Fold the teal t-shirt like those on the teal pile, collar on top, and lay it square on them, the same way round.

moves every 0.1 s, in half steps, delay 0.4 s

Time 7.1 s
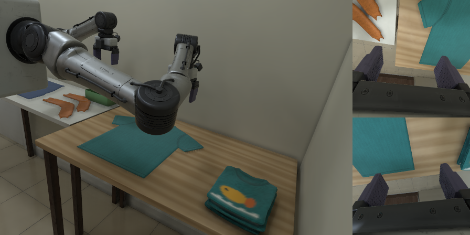C524 R512569454500600500589500454094e497552380 L425562532500600500589501454094e356549559

hold
B500495500
B500483500
B500466500
B500453500
B500447500
B500449500
B500458501
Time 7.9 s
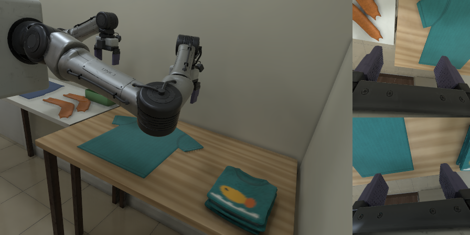C524 R515570453500600500589500454094e499552379 L428562530499600501589501454094e358549558

B500473501
B500490499
B500500493
B500503483
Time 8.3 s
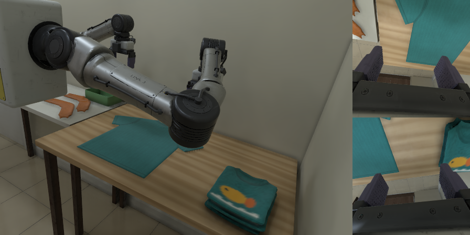C524 R535569442500600500589500454094e517552370 L448562520500600500589500454094e376549548

B500501472
B500500462
B500499452
B500499443
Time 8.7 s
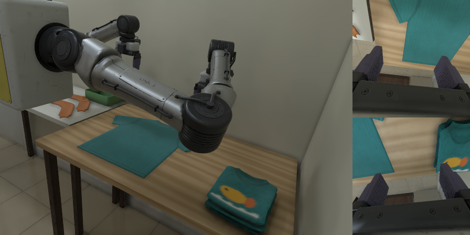C524 R539569439500600500588500453094e523552365 L453562517499600501588501453094e383548545

B500499436
B500500430
B500500425
B500500421
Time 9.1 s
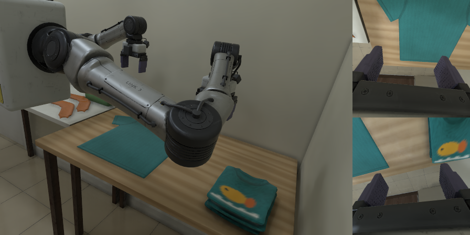C524 R539569420500600500582500443094e515552352 L463562508500600500582501443094e395549544

B500500418
B500500416
B500500418
B500500420
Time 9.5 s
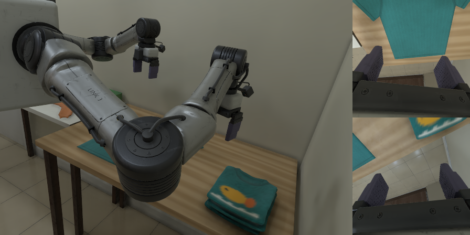C524 R534569389500600500569500427094e498552327 L478562491500600501568501427094e418548540

B500500423
B500500428
B500500435
B500500442
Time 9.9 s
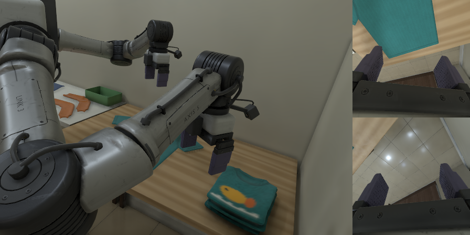C524 R521569354500600500549500413094e471552303 L490562466500600501549501413094e444548529

B500500450
B500500460
B500500470
B500500480
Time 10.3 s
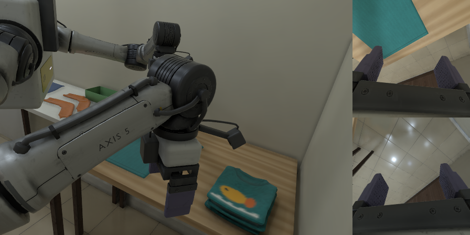C524 R503569328500600500531500405094e443552288 L496562444500600501530501405094e464548514

hold
hold
hold
B500500499
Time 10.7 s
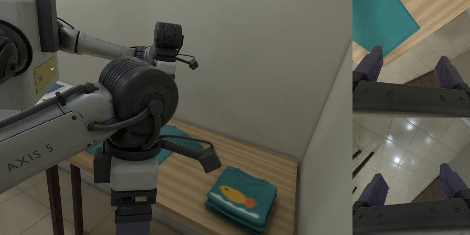C524 R492569316500600500520500402094e425552282 L497562432500600501520501402094e474548504

Re503514504
Re505524507
Re507526508
R501508503500498500460 L505502507500498500460
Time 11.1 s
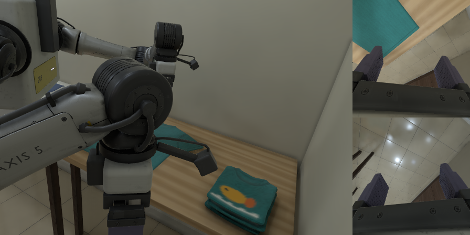C524 R491569315500600500519500402094e423552282 L497562431500600501519501402094e475548503

R503526508500496500460e496500498 L515508519500494500460e498484523
R505540513500494500460e494488495 L525512530500490500460e498470537
R506548520500494500500 L531516537500488500500e496468540
R507552523500492500460 L535518539500486500460e494468539
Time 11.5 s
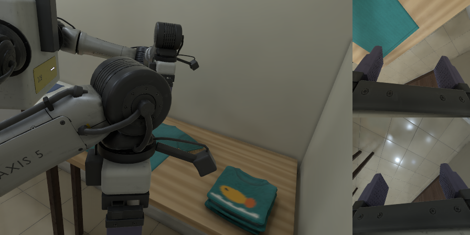C524 R491569315500600500519500402094e424555283 L498562431500600501519501402094e476548502

R506554525500492500462 L536518540500484500460e492462539
R507556528500490500500 L538520541500484500500e491460538
R504558533501490498500e508496502 L539522543500484500500e491472533
R504562538501490498500 L541528544500482500500
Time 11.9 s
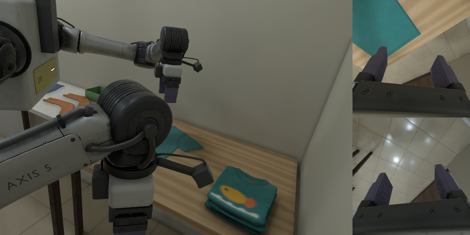C524 R492578318500600500523500403073e423555282 L503565437500600501526501403075e475544509

R504560542500490500500 L540528546500480500500
R506556543500490500500 L540526546498480499500
R505556545502488501500 L542530547501480498500
R502554552502488501500 L540534546501480498500
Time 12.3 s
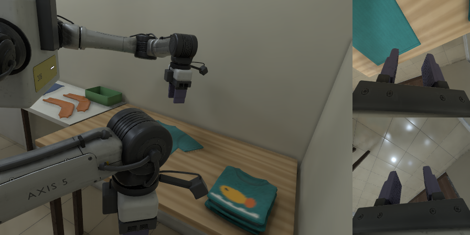C524 R493590324500600500530500405040e424553282 L511570446500600501537501407040e474537516

R502548556500488500500 L538536545500480500500
R504540560500488500500 L538538545500478500500
R505534563501486498500 L537538542501478498500
R504528566501484498500 L535540539501476498500
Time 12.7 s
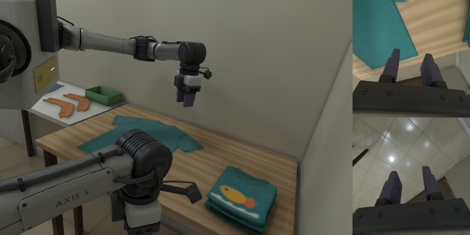C524 R494602333499600500538500407040e429555284 L520576455500600501550501414040e472540520

R501522572500484500500 L532542535500476500500
R499516580500482500500 L528544534500478500500
R498514588500480500500e549536546 L525542530500478500500
R497512594500480500500e557522543 L522544528501478498500e497514501
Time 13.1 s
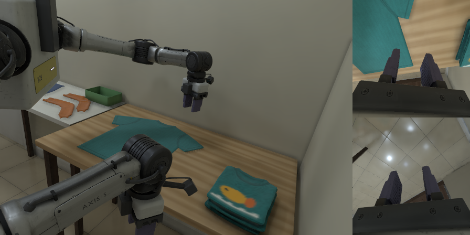C524 R495610346500600500546500411040e434569291 L528584464500600501563501423040e471543522

R494508595500482500500e561516547 L520544523499482497500
R491506596500482500500e562512552 L517542519498486499500e495526496
R490508599502482501500e560510556 L515546519500490500500
R491508598502482501500e560510560 L514548518500492500500
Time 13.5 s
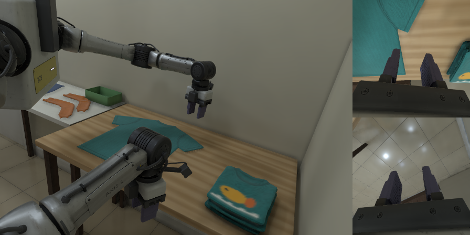C524 R494614363500600500558500419040e442580300 L534593471499600501576501435040e470548522

R490510595500482500500e556510563 L514546518501492498500
R491512591500482500500e554508564 L513546520501492498500
R490512589502482501500 L512544517500492500500
R490514580502484501500e536514564 L509546513500494500500
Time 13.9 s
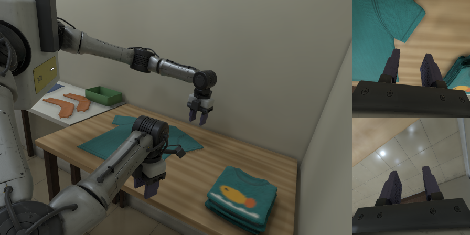C524 R493616383499600500568500427040e456583311 L537603475499600501581501442040e470552521

R488516574500484500500e535502557 L506544510500494500500
R490520566501484498500 L506542510500494500500
R491522560500484500500 L507540508500494500500
R491524556500486500500 L504538506501494498500
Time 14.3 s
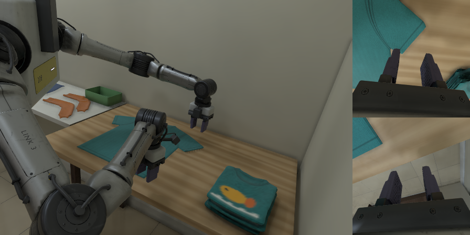C524 R491618402499600500577500436040e467585324 L540612479499600501585501447040e469556519

R492524554500486500500 L503536504501494498500
R493524548502488501500 L501534503500496500500
R493522543502488501500 L502530501500496500500
R493516532500490500500 L502524501
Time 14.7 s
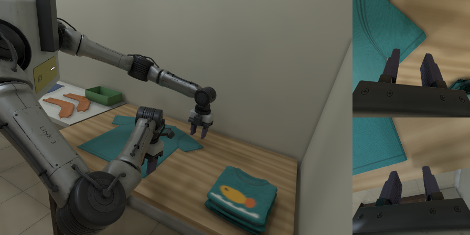C524 R489623416499600499584500445040e472587336 L541621481499600501587501450040e469560516

R497508516 L502514501500498500500
R500502504
L501498498
hold
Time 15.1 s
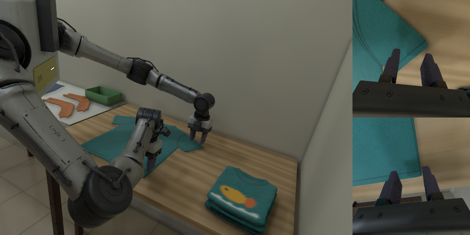C524 R488627426499600500588501453040e474590346 L542628481500600501588501453040e468564514

R498504499 L499502502
R499510497 L499508502
R498514495501500498500 L499514502
R498518495 L500518500
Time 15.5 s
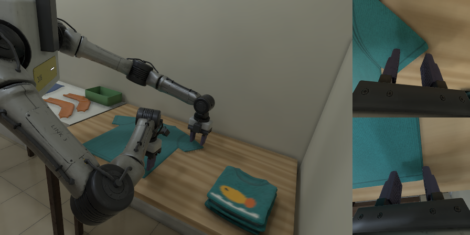C524 R488628427499600499589500454040e474591348 L542629481499600501589501454040e468564513

R498520495 L500520500
R498520495 L500518500
R497514496 L501512503
hold
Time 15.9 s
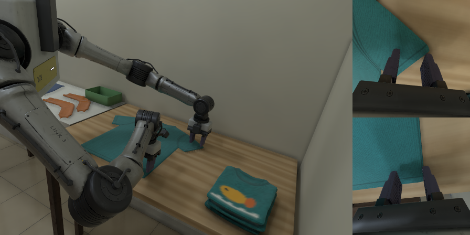C524 R488630426500600500589500454040e474591347 L542631482499600501589501454040e468565513

hold
L500500500
hold
R501500498 L500502500
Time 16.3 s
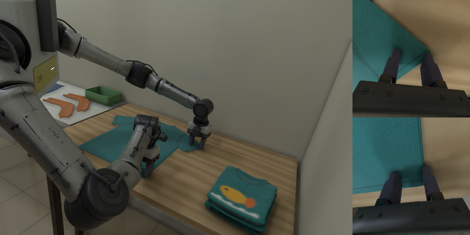C524 R487634425500600500589500454040e472593346 L542634482499600501589501454040e468567511

R501504498 L500504500
R500506500 L500506500
R500506500 L500508500
R500506500 L500508500
L500508500
R500506500
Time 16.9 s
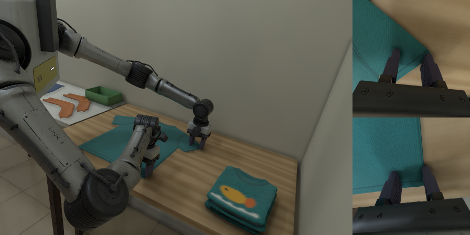C524 R487634425500600500589500454040e472593346 L542634482499600501589501454040e468567511

hold
R498506499500502500494 L497506501500500500494
hold
R500504500501500498500
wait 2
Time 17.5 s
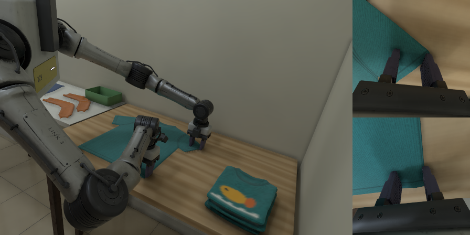C524 R487634425500600500589500454040e472593346 L542635482500600501589501454040e468567510

R498506499
R498506499498500499495 L496504500500500500495
R496506500 L495506502
R496506500500500500495 L495506502500500500495
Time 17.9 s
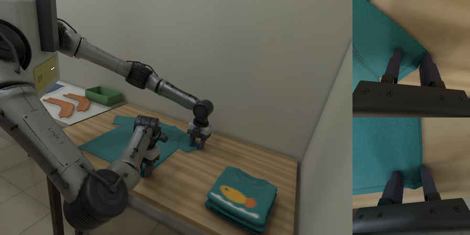C524 R487634425500600501589501454034e472593346 L542635482500600500589500454034e468567510

R495506502 L492506503
R496504500500500500494 L492506503500500500495
R493506501 L492508503
R493506501498500499496 L492508503500500500495
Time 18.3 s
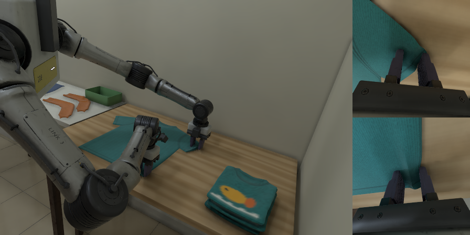C524 R487634426500600500589500454029e472593346 L542635482500600500589500454029e468567511

R490506502 L491508505
R492506503500500500495 L491506505501500503495
R490506502 L489508504
R493506501500500500497 L492508503500500500497
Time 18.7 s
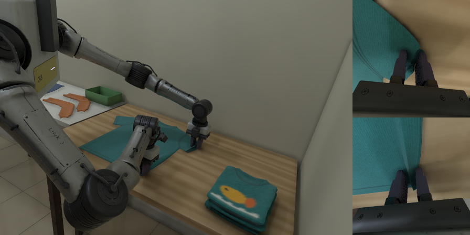C524 R487634426500600501589501454018e471593346 L541635482500600500589500454019e467568512

R490506502 L490508502
R490506502 L489506504
R490506502 L489508504500500500495
R490508502
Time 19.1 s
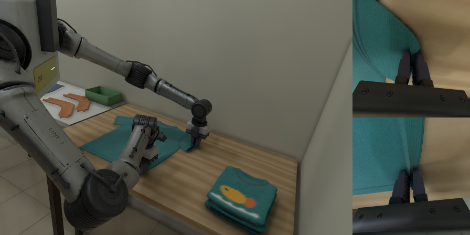C524 R486634426500600501589500454010e471593347 L540635483500600500589501454010e467568513

hold
R493506501 L493508501501500503500
hold
hold
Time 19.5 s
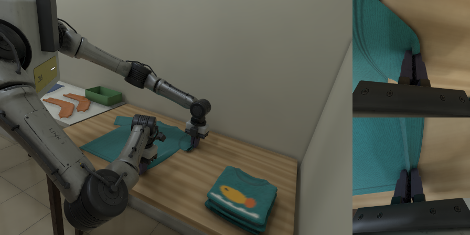C524 R485634427500600500589500454005e471594347 L540635483501600500589499454003e466568515

L495508502
hold
hold
R493502501 L492496503
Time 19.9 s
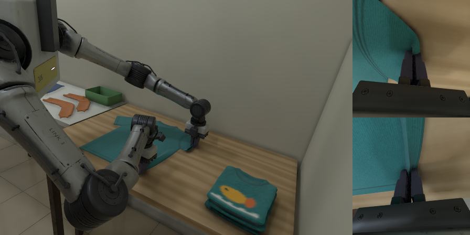C524 R485634427500600500589500454005e471594347 L539635483500600500589500453003e466568515

R493498501499500502500 L492482503501498503500
R495492502 L491468505
R499488502 L494462504
R499486502 L492460507
R496486503 L486460506
R494484504 L480458510
